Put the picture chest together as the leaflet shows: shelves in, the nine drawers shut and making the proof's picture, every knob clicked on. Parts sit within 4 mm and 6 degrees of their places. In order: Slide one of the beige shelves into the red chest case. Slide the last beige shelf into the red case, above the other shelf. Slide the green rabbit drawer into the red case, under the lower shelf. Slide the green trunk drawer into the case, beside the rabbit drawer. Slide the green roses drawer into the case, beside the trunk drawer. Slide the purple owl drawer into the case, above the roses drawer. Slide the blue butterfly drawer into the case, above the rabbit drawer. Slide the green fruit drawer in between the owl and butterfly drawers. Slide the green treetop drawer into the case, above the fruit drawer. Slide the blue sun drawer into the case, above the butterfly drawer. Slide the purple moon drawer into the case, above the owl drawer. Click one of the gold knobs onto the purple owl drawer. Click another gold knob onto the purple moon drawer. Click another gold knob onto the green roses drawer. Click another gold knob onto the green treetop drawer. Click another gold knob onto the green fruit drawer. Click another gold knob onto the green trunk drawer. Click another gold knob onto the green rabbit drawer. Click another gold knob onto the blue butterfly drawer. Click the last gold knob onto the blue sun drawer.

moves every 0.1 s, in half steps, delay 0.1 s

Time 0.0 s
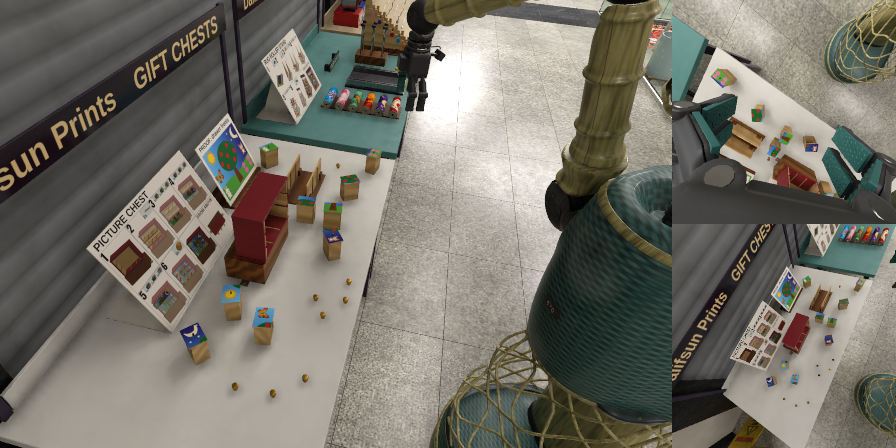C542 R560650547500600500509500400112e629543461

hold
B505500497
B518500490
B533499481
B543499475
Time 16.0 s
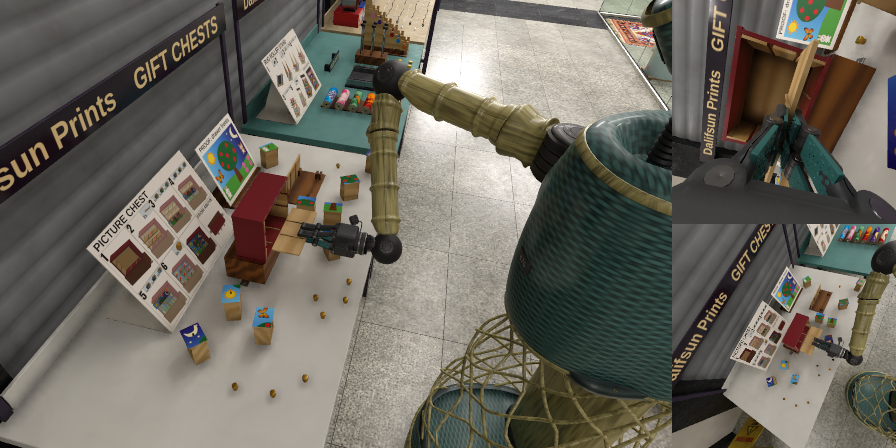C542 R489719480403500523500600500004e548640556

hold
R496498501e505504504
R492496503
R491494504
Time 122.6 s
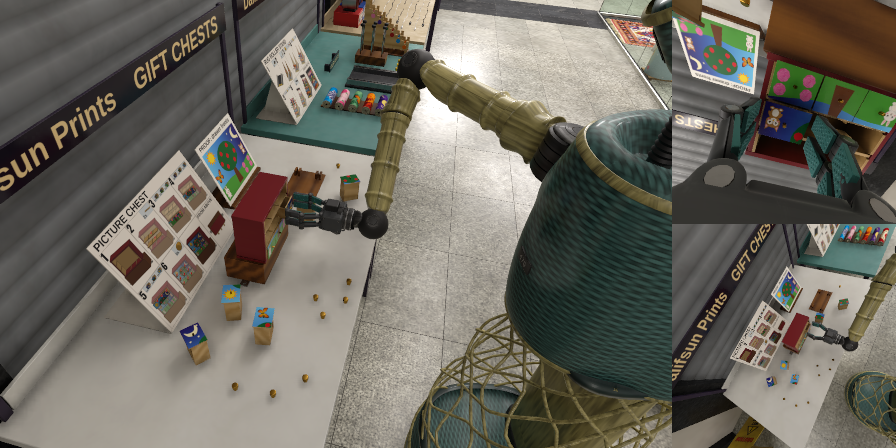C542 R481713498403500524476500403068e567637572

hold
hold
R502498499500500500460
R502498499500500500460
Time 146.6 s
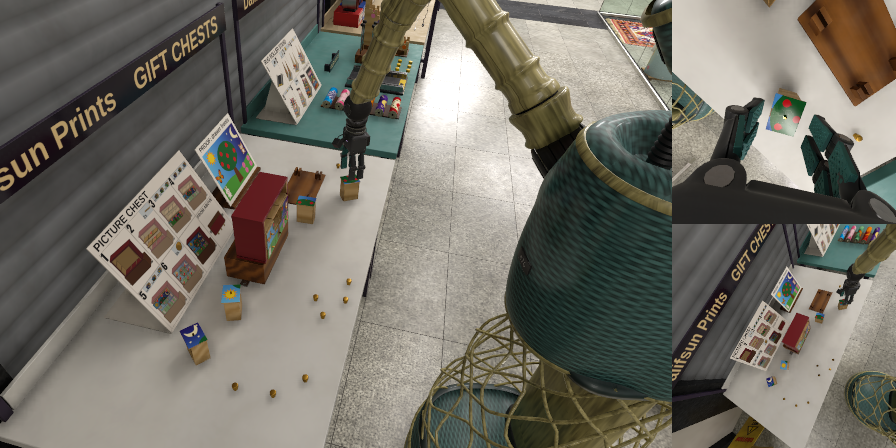C542 R525722564500600500466500594061e558556523

hold
R499498498
hold
hold
R500500500
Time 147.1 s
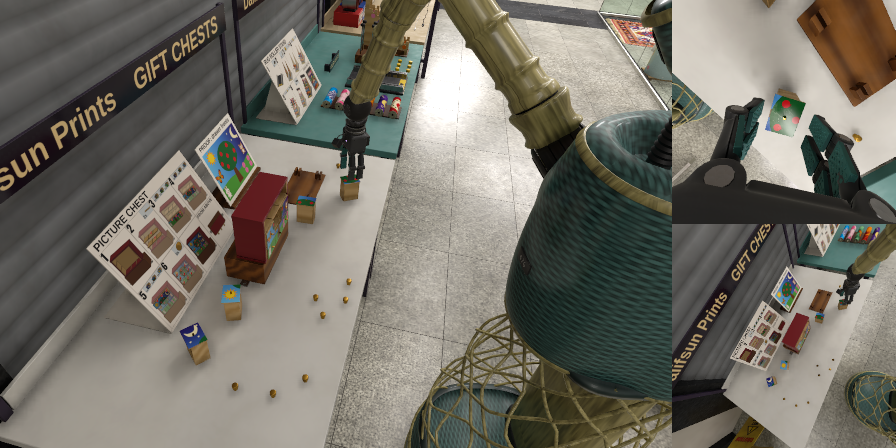C542 R524722564500600500466500594061e558556523

R500506500500502500503
R500514500
R500522500502500499495
R499528498
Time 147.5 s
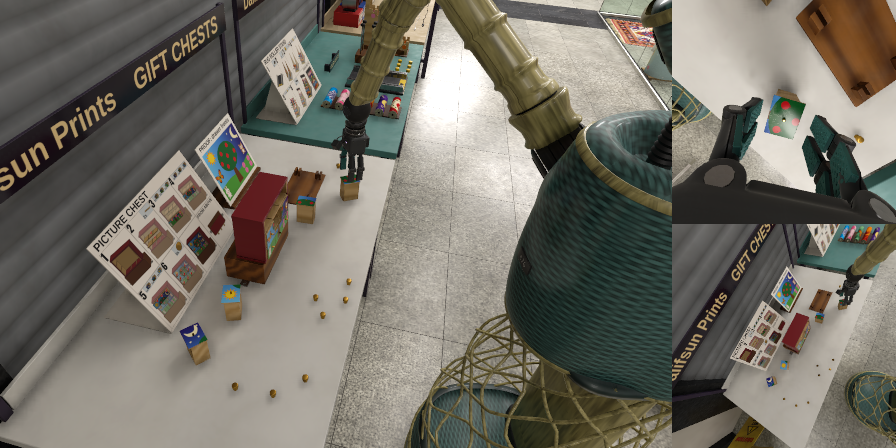C542 R524725564500600500467500594064e557558523

R499526498500500500494
R502520499
R502512499
R501506497
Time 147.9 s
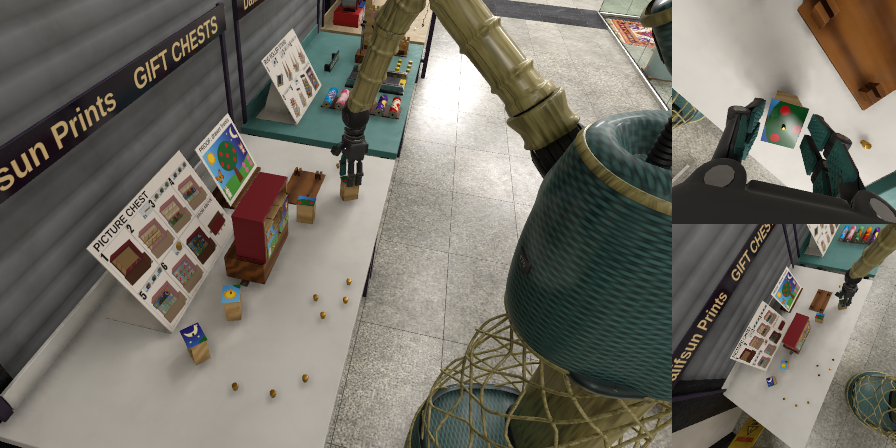C542 R524730564500600500467500594058e554562525

hold
R502500499500500500503
R500500500500500500478
hold
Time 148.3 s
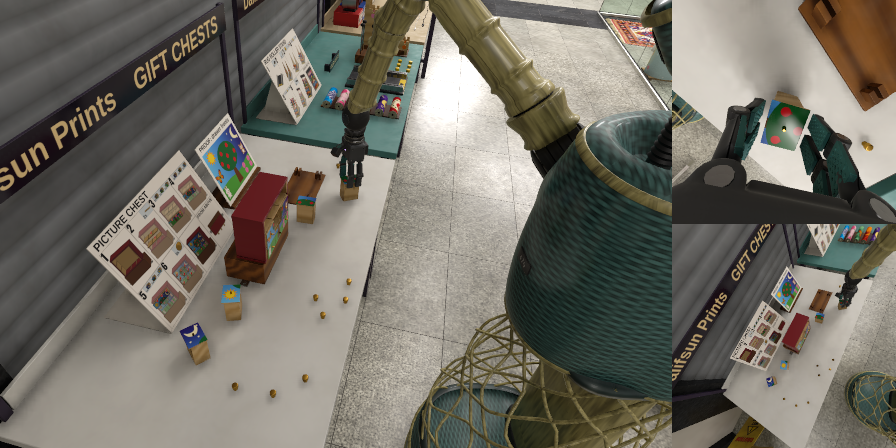C542 R524731564500600500467500594058e554563526

hold
hold
R502498499
hold
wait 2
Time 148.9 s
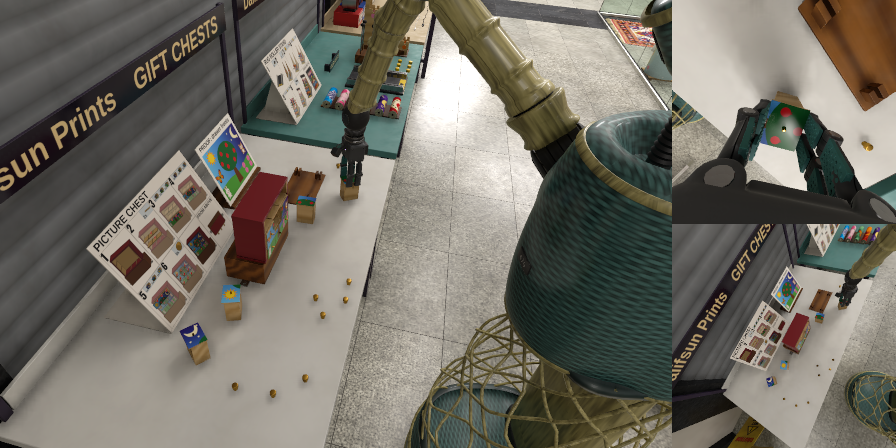C542 R524731564500600500467500594045e554563526

hold
hold
R502498499
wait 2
R501474494
R499454484503498501500
R495460448508496504500
R491480413514492507500
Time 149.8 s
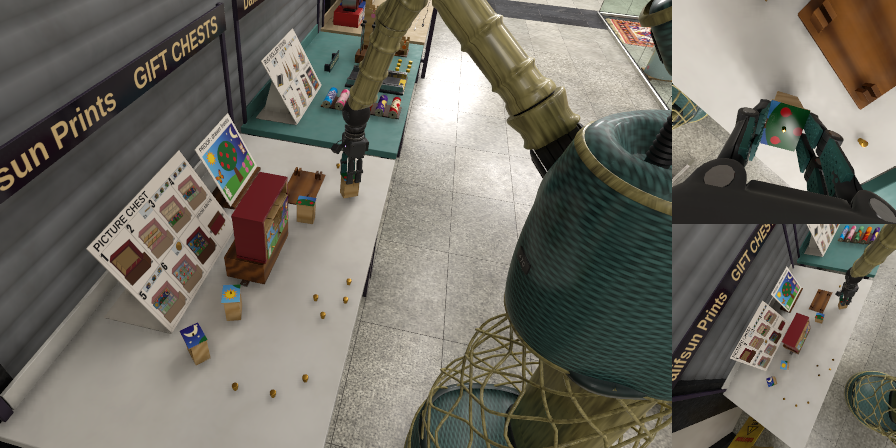C542 R524727564500600500467500594045e555558523

R488492398518490510500
R488496398519488511500
R487496403523486513500
R486496406524484515500
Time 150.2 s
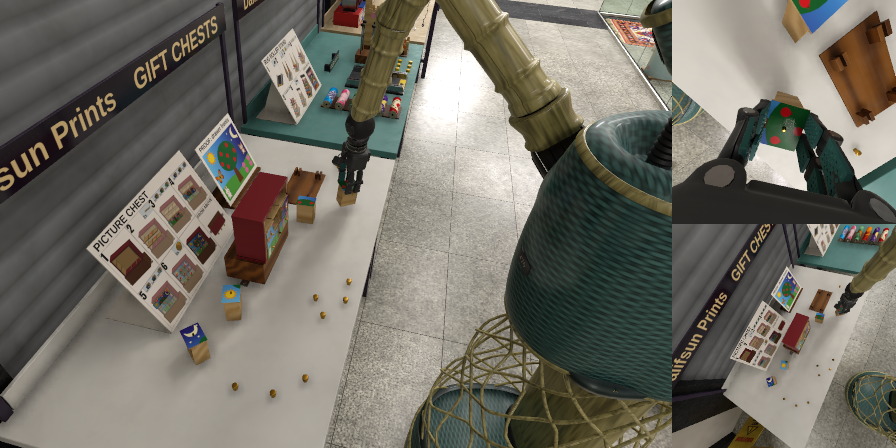C542 R522723545493599512461487591045e551552505

R482494411525482517500e471496404
R479492418527480518500
R479494425525480520500
R481494431525482520500e469516403
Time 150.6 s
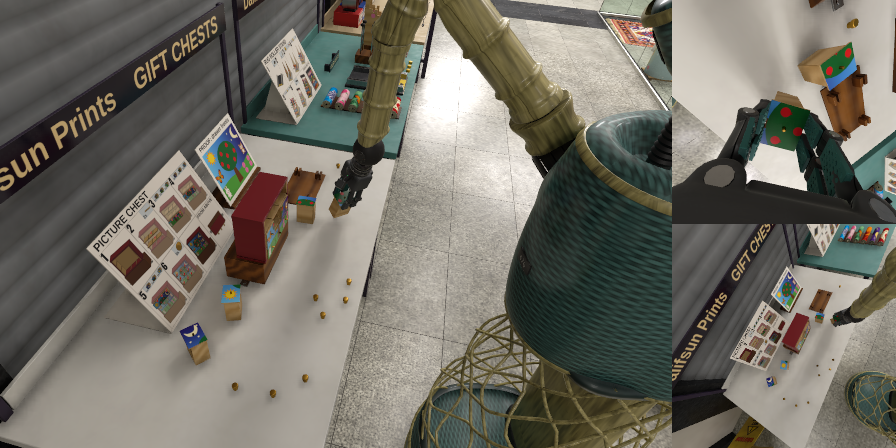C542 R518722523477592531452462579045e544551483

R481492438525482520500
R480492441523480521500e474528402
R480492444523480521500
R480492448523480521500
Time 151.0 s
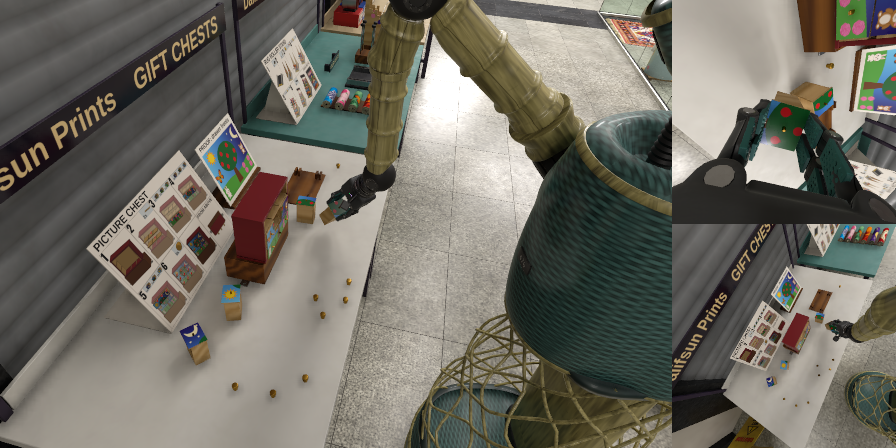C542 R514720509459581542449441563045e538556461

R480492451522480522500
R479492454520480523500
R480492456520480523500e476542468
R480490458521480525500e471538510
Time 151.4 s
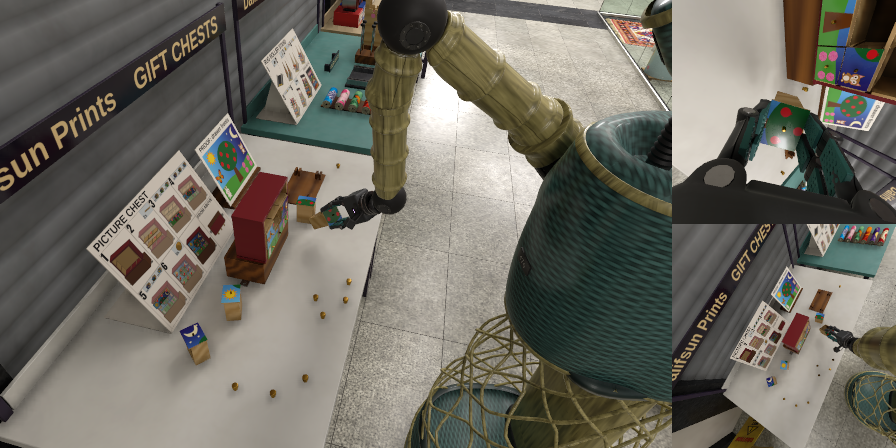C542 R509718498440565547452424544045e534564443

R480490463519478526500e469542518
R480492465518478527500e467548519
R478490467518480527500e467554519
R478490467516480528500
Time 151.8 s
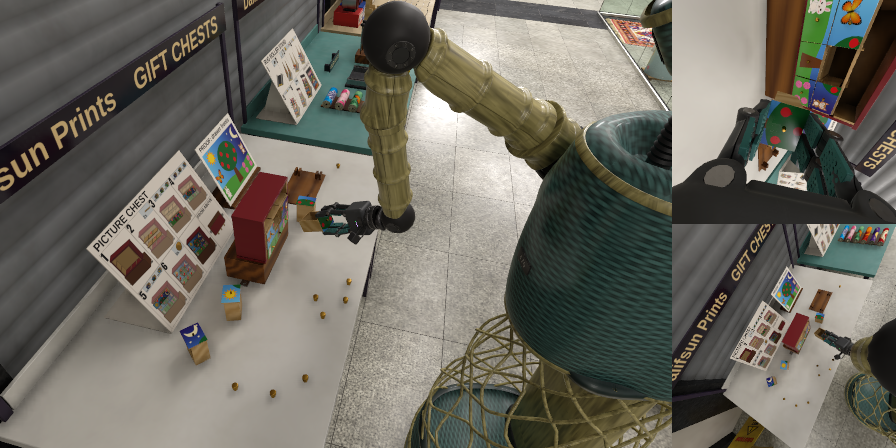C542 R505717490425548545460412527045e528573444

R477492469514480529500e468564488
R479492471514480529500e466564513
R479492475514480529500e467566512
R481494482513480530500
